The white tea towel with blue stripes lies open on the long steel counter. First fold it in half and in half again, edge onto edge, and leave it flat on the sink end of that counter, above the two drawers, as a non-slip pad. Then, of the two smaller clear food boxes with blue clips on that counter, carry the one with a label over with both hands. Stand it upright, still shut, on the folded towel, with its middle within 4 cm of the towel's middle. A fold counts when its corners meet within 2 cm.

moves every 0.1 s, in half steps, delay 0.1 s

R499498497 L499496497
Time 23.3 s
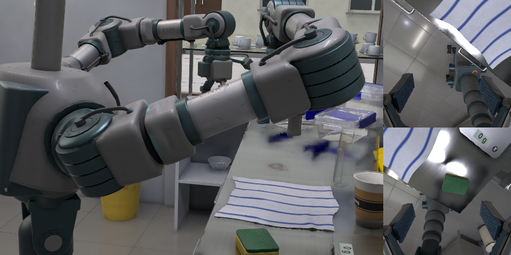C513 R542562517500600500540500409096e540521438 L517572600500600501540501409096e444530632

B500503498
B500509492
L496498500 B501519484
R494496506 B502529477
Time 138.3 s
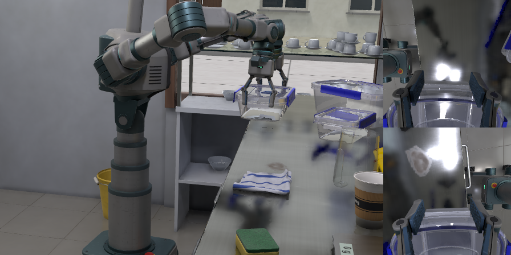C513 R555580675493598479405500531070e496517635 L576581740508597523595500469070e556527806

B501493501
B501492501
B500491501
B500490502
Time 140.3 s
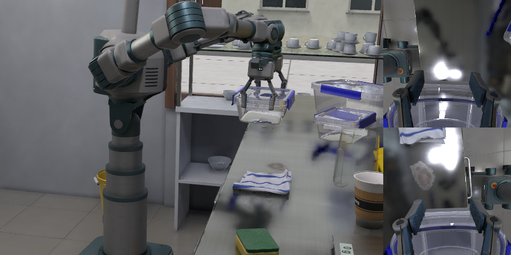C513 R553580663494598479404500529070e495517622 L573581728507597523596500471070e552527794

B501491502
B500491502
B501491501
B501490501
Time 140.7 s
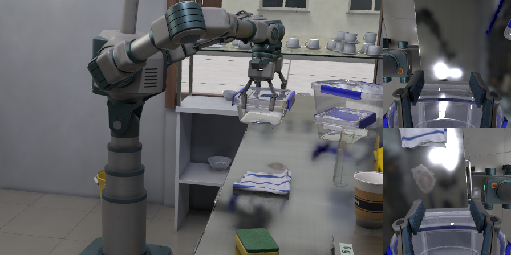C513 R553580660494598479404500529070e495517619 L572581726507597523596500471070e551527792

B501490502
B501490502
B501490502
B500491502
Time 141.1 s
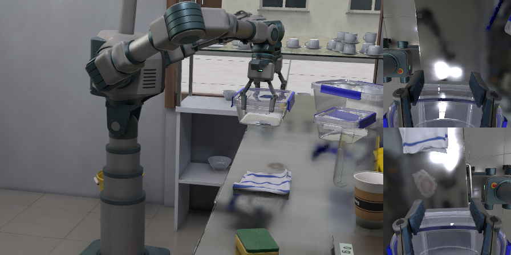C513 R552580656494598479404500528070e495517615 L571581722507597523596500472070e550527788

B500492501
B501493501
B501494501
B500496501
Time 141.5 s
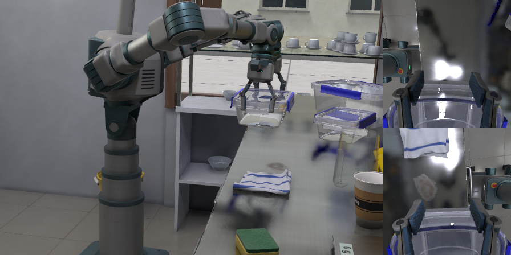C513 R551580653494598479404500528070e494517611 L570581718507597523596500472070e549527784

B500497501
hold
hold
B500499500
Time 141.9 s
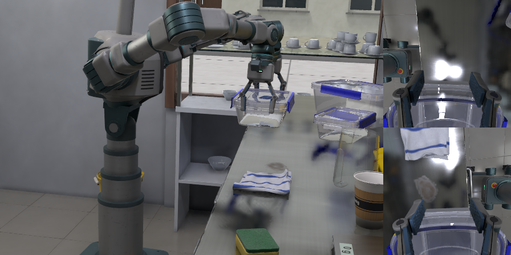C513 R551580652494598479404500528070e494517610 L570581718507597523596500472070e549527784

hold
B500497500
B500496500
B501495501
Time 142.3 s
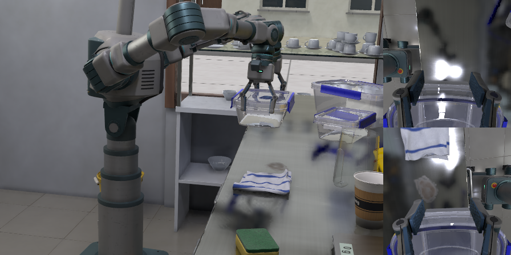C513 R551580651494598479404500528070e494517609 L570581717507597523596500472070e548527783

B501495501
B500494501
B500493501
B501493501
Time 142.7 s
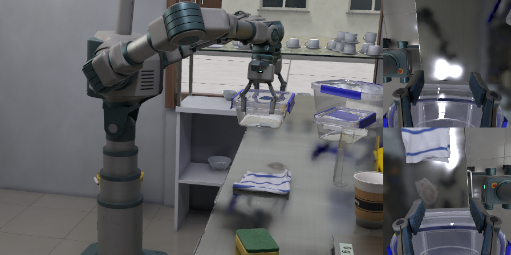C513 R551580649494598479404500527070e494517607 L570581715507597523596500473070e548527781

B501492502
B501491502
B501490502
B501490502
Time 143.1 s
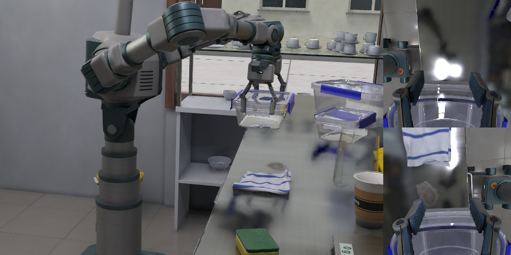C513 R551580646494598479404500527070e494517603 L569581712507597523596500473070e547527777

B501489502
B501488502
B501488502
B501487502
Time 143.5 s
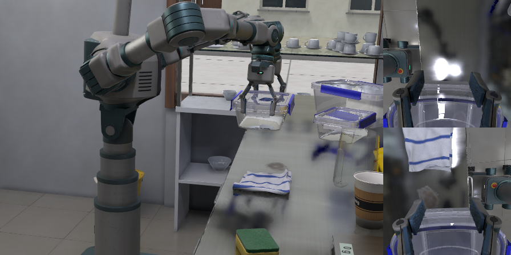C513 R550580643494598479404500526070e494517600 L568581709507597523596500474070e546527774

B501487502
B501486502
B501486502
B501485503
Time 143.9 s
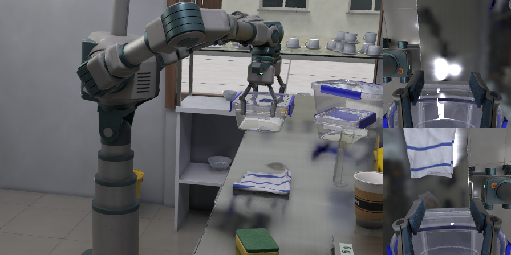C513 R549580637494598479403500526070e493517593 L567581703506597523597500474070e544527768

B501484503
B502484503
B502484503
B501484503
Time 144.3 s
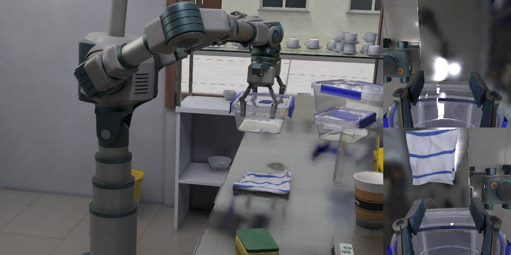C513 R549579631495598479403500525070e493517587 L566581698506597523597500475070e542527762

B501483503
B502483502
B502483503
B501483503
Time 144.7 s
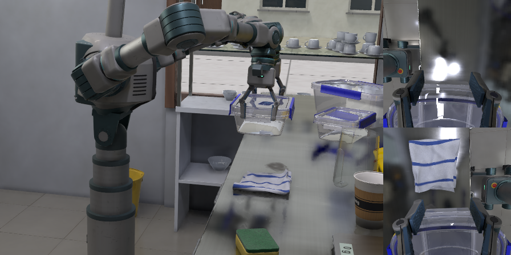C513 R548579626495598479403500524070e493517582 L565581692506597523597500476070e541527757

B501482503
B501482503
B502482503
B502482503
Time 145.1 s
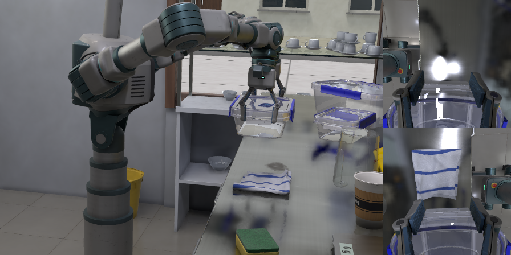C513 R548580618495598479403500523070e493517573 L563581685506597523597500477070e539527749

B502482503
B501482503
B501483503
B501483503
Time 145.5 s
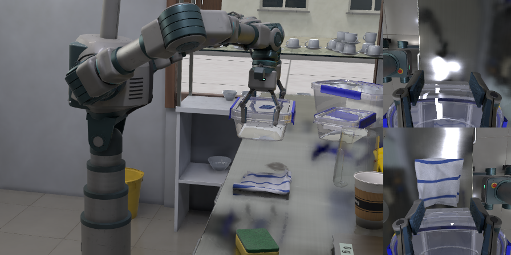C513 R547580612495598479403500522070e492517568 L563581679506597524597500478070e537527744

B502482503
B502482503
B501483503
B501483503
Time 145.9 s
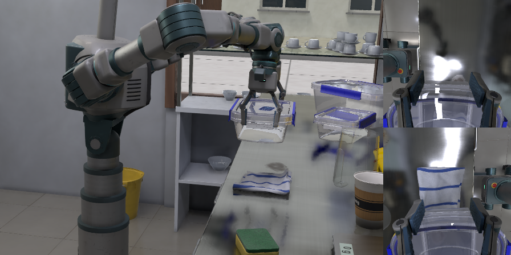C513 R547580605495598479402500521070e492517559 L561581672505597524598500479070e535527736

B502483503
B502484503
B501484503
B501484503
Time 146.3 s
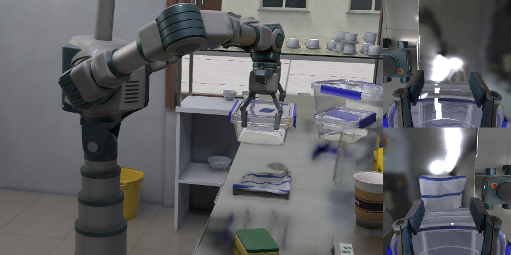C513 R546580599496598479402500521070e493517554 L560581667505597524598500479070e534527731

B501485503
B501486502
B501486502
B501486502
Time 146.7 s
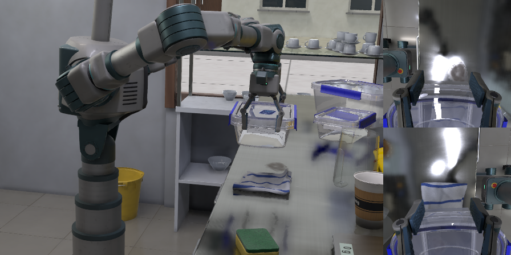C513 R546580594496598479402500520070e492517548 L559581661505597524598500480070e533527725

B501487502
B501487502
B501488502
B501489502
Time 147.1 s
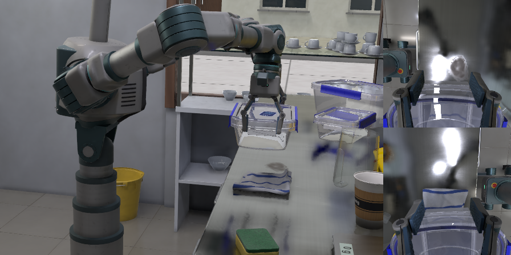C513 R546580588496598479402500519070e492517541 L559581656505597524598500481070e531527719

B501489502
B501489502
B501491502
B501492502
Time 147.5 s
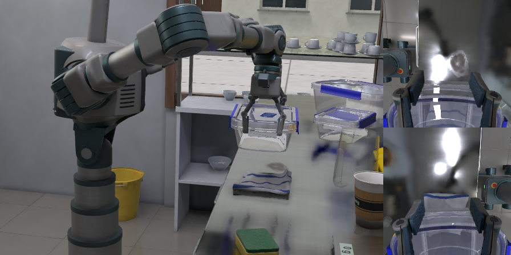C513 R546580584496598479402500519070e493517537 L558581652505597524598500481070e530527715

B501492501
B501492501
B501493501
B500494501
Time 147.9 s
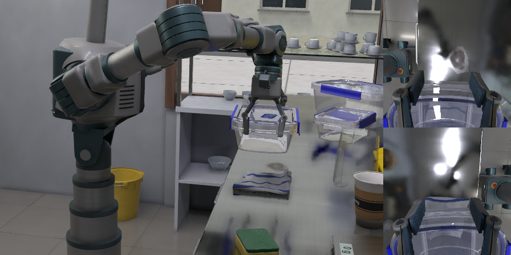C513 R546580582496598479402500518070e493517535 L558581649505597524598500482070e530527713

B500495501
B500496501
B500497501
B500498500
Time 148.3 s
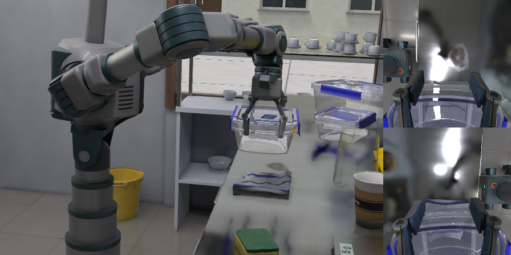C513 R545580579496598479402500518070e493517533 L558581647505597524598500482070e529527711

B501498500
hold
hold
hold
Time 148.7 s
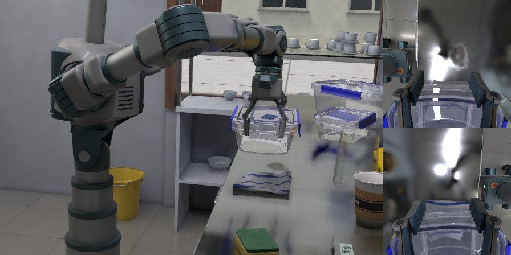C513 R546580579496598479402500518070e493517532 L558581646504597524598500482070e530527710

hold
R498506506 L496506495
R498524503 L498522492
R499546502 L499544490
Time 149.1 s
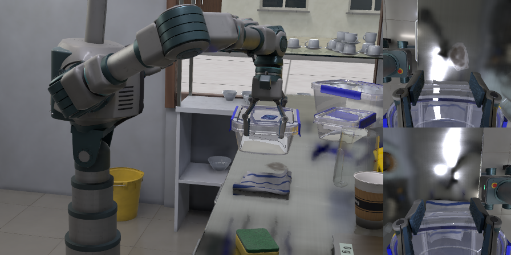C513 R546581579496598479402500518070e493518532 L558583646505597524598500482070e530529710

R500560500 L498560489
R500564500 L498564489
R499558502 L498558489
R498546503 L498546492
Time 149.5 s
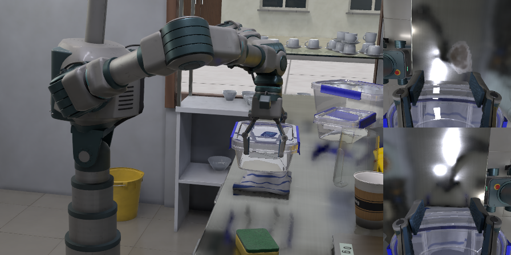C513 R546595578496598479402500518070e496525530 L558596645504597524598500482070e532536709

R497534505 L497534493
R497526505e508510505 L496526495
R497522505 L496522495
R498516506 L496516495
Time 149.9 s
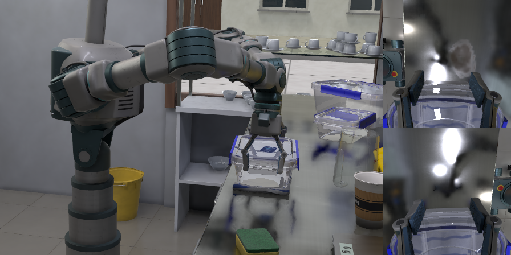C513 R546603577496598479402500518070e498527530 L558604645505597524598500482070e533539708

R497508508 L498508496
R497502508 L498502496
hold
R498496506
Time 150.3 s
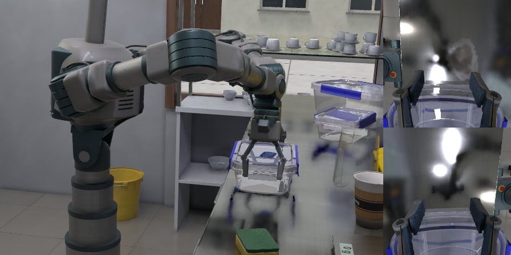C513 R546605577496598479402500518070e498528531 L558607645505597524598500482070e534540708

hold
hold
R497496505
R498496503500500500510 L497494498500498500510
R497494501500498500508 L497494501500498500508
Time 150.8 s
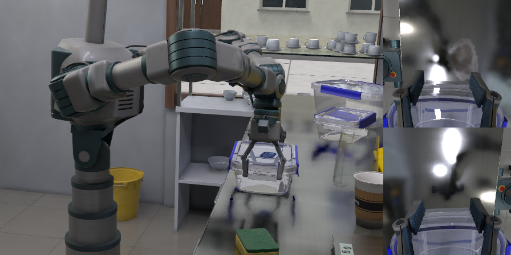C513 R546605577496598479402500518072e498528530 L558606645505597524598500482071e534540708

R497492498500498500516 L500492504500500500516
R495482490 L500482512
R493472481 L502472520500500500509
R493452477 L501450524
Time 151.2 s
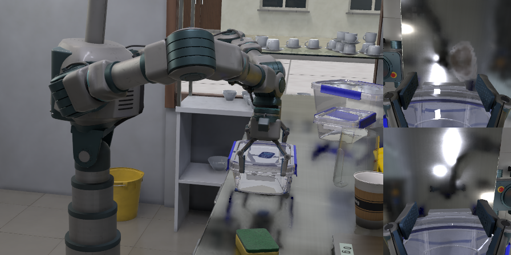C513 R546603576496598479401500517088e497528530 L558604647505597524598500482088e533539710

R493432474 L499430528e486468522
R484414473 L493414529e483458520
R475406477 L485408531e479458525
R459408479 L470406536
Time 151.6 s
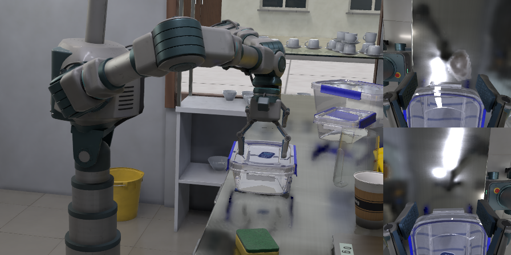C513 R543588570497598479402500517088e491522525 L558589652505597524598500482088e530533715

R449412479 L459410538e467452536
R444418481 L454418539e462446533
R445426482 L456426536e461446527
R458444488 L466444528e467456519
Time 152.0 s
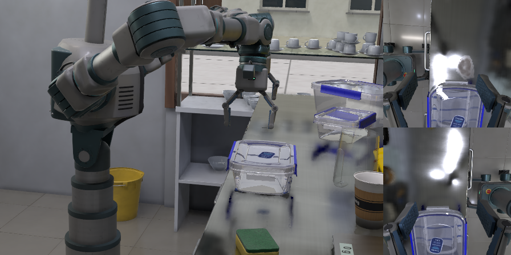C513 R532569565497598479401501517088e478514518 L549569661505597523598499482088e520519725

R472462492 L477462518e477470509
R488482497 L489482510
hold
hold
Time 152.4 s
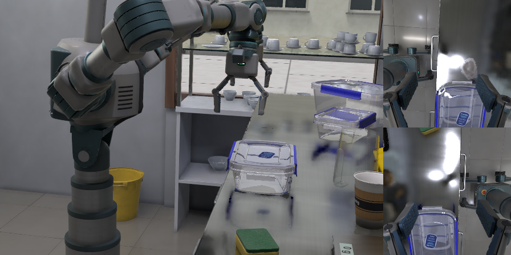C513 R528564564497598479402500517088e475512517 L546565664505597524598500482088e517515727

hold
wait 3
R498496503 L498498503
hold
L498496503
